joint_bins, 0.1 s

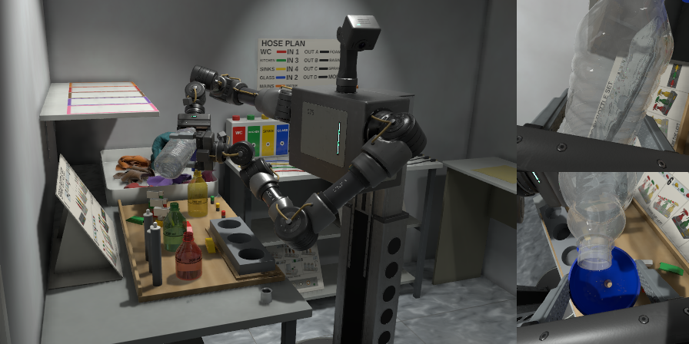R joints 104 84 -82 132 -64 21 -91, 414 -336 280, 31 56 -77, 88 -48 0, 83. L joints 46 -10 -73 105 39 -54 -71, 532 -215 314, 79 -62 0, -9 -12 -99, 79. Torso joints 740. Base. Camera 1110 1188 695, -51 -81 -29, -85 53 2

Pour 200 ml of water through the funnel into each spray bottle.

128 132 129 127 125 133 121 187 128 126 129 126 121 130 133 165 128 128 128 128
